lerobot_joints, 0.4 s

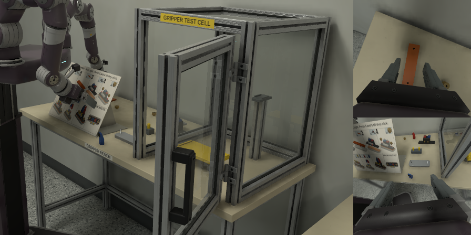R joints 15 31 45 120 101 54 -19, 304 -69 235, 20 77 -61, 97 -25 0, 94. L joints 92 61 32 70 125 11 34, 77 682 76, 15 39 -91, 94 -34 0, 60. Torso joints 895. Base. Camera 1016 -1515 711, -21 92 -32, 97 24 4
{"right_j1.pos": 14.9, "right_j2.pos": 30.7, "right_j3.pos": 44.8, "right_j4.pos": 119.6, "right_j5.pos": 101.0, "right_j6.pos": 54.0, "right_j7.pos": -18.6, "right_grip.pos": 100, "left_j1.pos": 92.3, "left_j2.pos": 61.4, "left_j3.pos": 32.3, "left_j4.pos": 69.9, "left_j5.pos": 124.9, "left_j6.pos": 11.5, "left_j7.pos": 34.1, "left_grip.pos": 64, "t1.pos": 895.0, "forward.pos": 0.0, "left.pos": 0.0, "turn_left.pos": 0.0}

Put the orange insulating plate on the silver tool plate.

{"right_j1.pos": 14.9, "right_j2.pos": 30.7, "right_j3.pos": 44.8, "right_j4.pos": 119.6, "right_j5.pos": 100.9, "right_j6.pos": 54.0, "right_j7.pos": -18.6, "right_grip.pos": 100, "left_j1.pos": 92.3, "left_j2.pos": 67.9, "left_j3.pos": 33.4, "left_j4.pos": 62.6, "left_j5.pos": 126.3, "left_j6.pos": 11.9, "left_j7.pos": 32.2, "left_grip.pos": 64, "t1.pos": 895.0, "forward.pos": 0.0, "left.pos": 0.1, "turn_left.pos": 0.0}
